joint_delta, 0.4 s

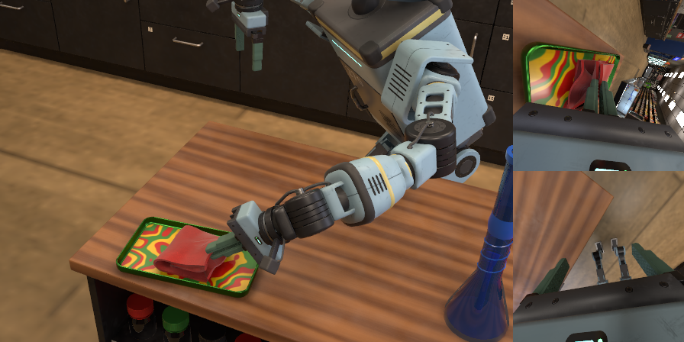R joints 152 7 -88 80 -61 101 -104, 459 20 205, 0 0 -100, 0 -100 0, 110. L joints -47 120 69 51 -31 50 27, 707 519 66, 70 -44 -57, 47 -31 82, 5. Torso joints 341. Camera 964 1404 891, -29 -76 -57, -94 35 1

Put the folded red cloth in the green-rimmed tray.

R498501499501499499500500 L558563468470395502660501 T501
